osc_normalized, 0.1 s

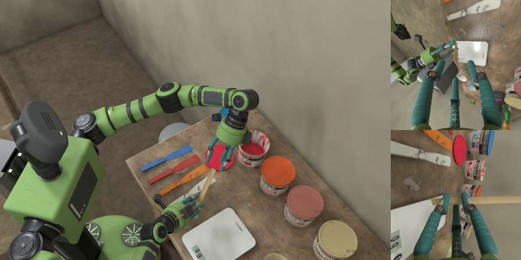R 470 90 132, 38 76 -53, -24 63 74, 26. L 523 179 281, -24 -47 -85, 39 76 -53, 51. Camera 596 -404 1295, -14 56 -82, 98 22 -2

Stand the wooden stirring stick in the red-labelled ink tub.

[0.000, 0.000, 0.000, 0.000, 0.000, 0.000, 1.00, -0.008, -0.011, -0.022, 0.000, 0.000, 0.000, 0.00]
